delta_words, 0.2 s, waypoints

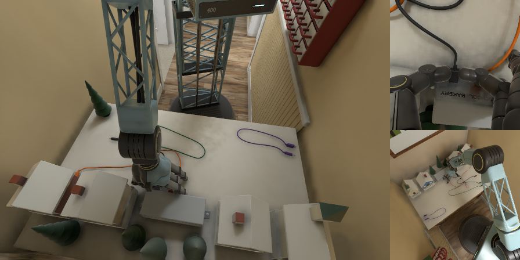R -116 654 187, 0 100 -8, 100 0 0, 10, tips 0 -18 158, 30 95 176, 0 15 159, -30 94 176. Base. Camera 676, 2 84 54, 100 -2 0

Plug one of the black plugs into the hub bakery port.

R near 4 tipaway 0 close 10t500511494i500500500m500484492 B500500500
